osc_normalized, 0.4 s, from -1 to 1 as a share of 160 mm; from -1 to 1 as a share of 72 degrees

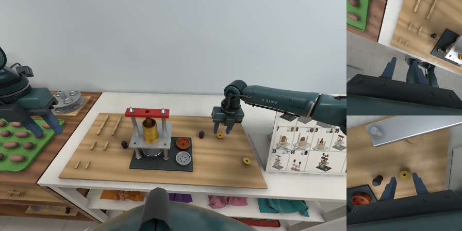R 510 -258 58, 0 0 -100, -14 -99 0, 44. L 401 311 243, 1 0 -100, 3 -100 0, 42. Base. Camera 112 -7 539, 73 -7 -68, -9 -100 0

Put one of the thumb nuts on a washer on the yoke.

[-0.007, -0.005, -0.102, 0.000, 0.000, 0.000, 0.21, 0.000, 0.000, 0.000, 0.000, 0.000, 0.000, 0.24, 0.000, 0.000, 0.000]
